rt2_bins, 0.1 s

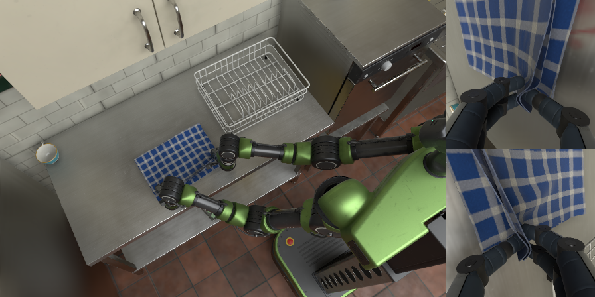R 558 345 934, 59 6 -81, 81 -9 58, 0, tips 0 -4 145, 12 7 148, -12 3 147. L 542 614 939, 66 14 -74, -75 5 -66, 0, tips 0 8 145, 12 -4 147, -12 -4 146. Camera 12 596 2360, 36 -19 -91, -51 -86 -3

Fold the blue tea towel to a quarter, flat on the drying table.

0 128 128 128 128 128 128 255 128 128 128 128 128 128 128 128 128 128 128 128 128 128 129 255 128 128 128 128 128 128 128 128 128
